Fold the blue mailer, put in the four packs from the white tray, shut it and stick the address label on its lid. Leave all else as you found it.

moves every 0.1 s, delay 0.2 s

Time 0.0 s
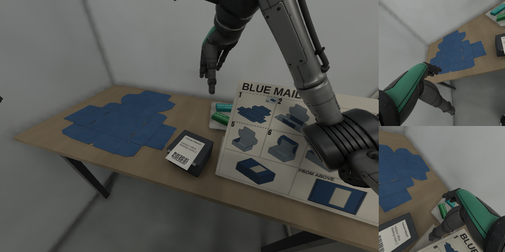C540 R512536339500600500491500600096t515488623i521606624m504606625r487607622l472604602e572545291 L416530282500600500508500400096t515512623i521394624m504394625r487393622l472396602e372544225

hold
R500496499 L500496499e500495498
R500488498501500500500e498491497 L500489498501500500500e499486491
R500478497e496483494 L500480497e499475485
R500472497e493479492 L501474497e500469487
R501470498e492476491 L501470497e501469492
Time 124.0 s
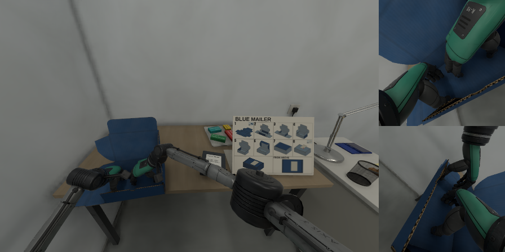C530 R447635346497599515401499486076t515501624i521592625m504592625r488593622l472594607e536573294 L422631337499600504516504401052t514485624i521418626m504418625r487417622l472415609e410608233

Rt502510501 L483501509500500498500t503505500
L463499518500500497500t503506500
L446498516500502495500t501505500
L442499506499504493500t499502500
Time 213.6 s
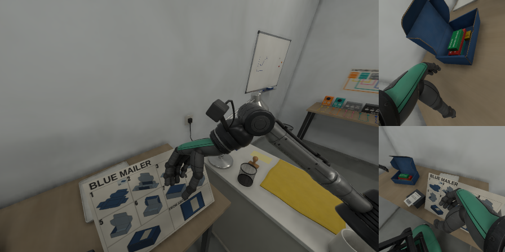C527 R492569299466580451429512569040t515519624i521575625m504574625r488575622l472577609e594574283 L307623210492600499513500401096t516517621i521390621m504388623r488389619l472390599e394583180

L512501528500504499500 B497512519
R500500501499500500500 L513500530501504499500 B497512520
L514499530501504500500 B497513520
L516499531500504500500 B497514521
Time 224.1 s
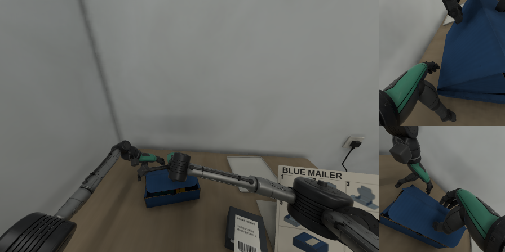C527 R482611348494597525482474595050t516514624i521579625m504579625r488580622l472581609e573578292 L452637369506600493423500437096t515522617i521384618m504383619r488383616l472387596e424587275

R500518499512500502500t499502500
R500521500509500501500e502509494
R501521498508500501500
R501518494506500501500
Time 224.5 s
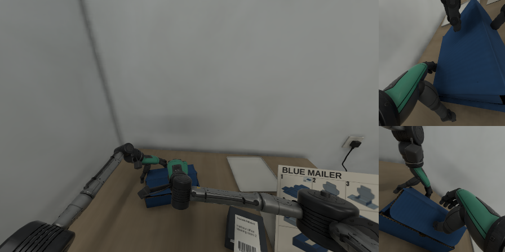C527 R482617347491590543483456588050t514514624i521579625m504579625r488580622l472581609e575583289 L454638368506600493423501436096t515522617i520384618m504383619r488383616l472387596e424588275

R501514492498500500500
R502507492489500498500
R502507491483500497500
R502510489480500496500t501502500i500498500m500498500l500498500 Li502501501
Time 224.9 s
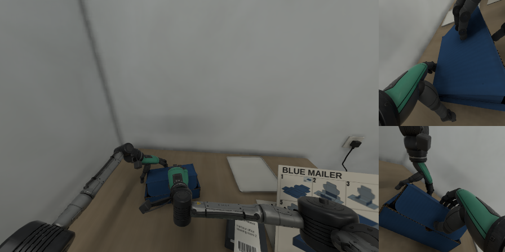C527 R482621345491589545484454587052t514515624i521582625m504582625r488580622l472581609e575584288 L454637368507600493423501436096t515522617i520383617m504383619r488383616l472387596e423588275

R502515489479500496500t501507500i500495500m500495500r500499500e496495505 Li501500500
R503521489478500496500t501507499i500492500r500499500
R503529489478500496500m500490500r500499500
R503536488479499496500r500499500
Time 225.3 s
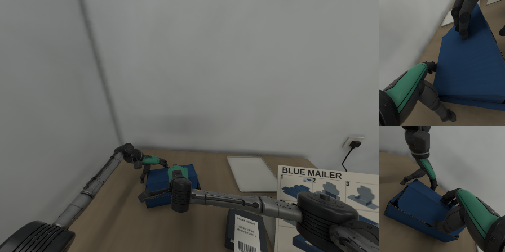C527 R483621342495596526482473595056t515519624i521589625m504592625r487587622l472580609e574581291 L454638368506600493423501436096t515522617i521383618m504383619r488383616l472387596e424588275

R503538488483499497500r500499500 Li500501501
R500502503500500500500 L500502503
Ri500484501r501497501
L499501502
